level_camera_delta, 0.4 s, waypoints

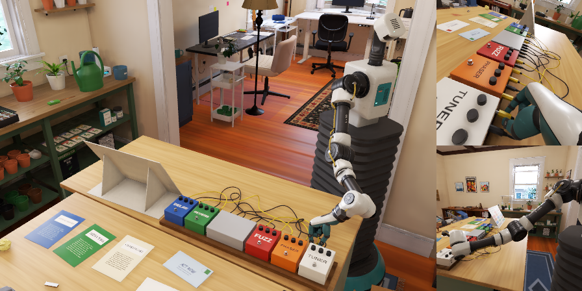R 370 1005 1058, -13 94 -33, -84 7 54, 0, tips 14 36 123, 16 58 126, 6 45 64, -10 42 56, -21 41 52. Base. Camera 1051, 0 48 88, 100 0 0

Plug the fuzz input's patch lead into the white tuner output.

R495500491499500500499t507531485i507467483m500500499r499501499l500500500 B500500500
